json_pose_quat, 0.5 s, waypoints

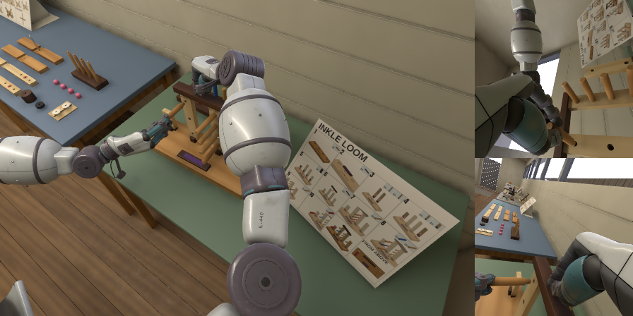R 800 413 1083, -11 34 -94, 24 92 31, 0, tips 17 60 149, 26 67 156, 9 56 79. L 669 443 1015, 96 29 -1, -26 83 -50, 6, tips 22 -44 153, 33 -68 154, 9 -73 155. Base. Camera 479 -179 1637, 36 46 -81, 77 -64 -3
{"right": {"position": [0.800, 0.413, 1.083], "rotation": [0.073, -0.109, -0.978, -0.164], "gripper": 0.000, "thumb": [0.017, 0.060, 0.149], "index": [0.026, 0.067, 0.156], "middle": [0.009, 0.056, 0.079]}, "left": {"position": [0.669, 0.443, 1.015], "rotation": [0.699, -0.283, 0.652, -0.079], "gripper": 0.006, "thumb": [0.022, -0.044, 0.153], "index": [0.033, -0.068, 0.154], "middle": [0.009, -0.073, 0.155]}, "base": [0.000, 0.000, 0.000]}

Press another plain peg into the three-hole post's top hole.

{"right": {"position": [0.804, 0.417, 1.062], "rotation": [0.073, -0.109, -0.979, -0.159], "thumb": [0.024, 0.078, 0.141], "index": [0.030, 0.036, 0.142]}, "left": {"position": [0.680, 0.447, 1.011], "rotation": [0.696, -0.284, 0.654, -0.086], "gripper": 0.000, "thumb": [0.020, -0.059, 0.148], "index": [0.033, -0.063, 0.152], "middle": [0.008, -0.061, 0.149]}}
